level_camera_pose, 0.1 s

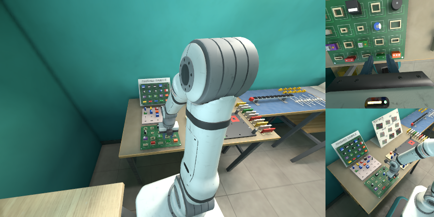R 33 598 399, 0 100 1, 99 0 11, 35. Camera 1470, 0 67 75, 100 0 0
R508649350500600501599500511035

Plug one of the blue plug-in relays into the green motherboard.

R505649360500600500599500511035
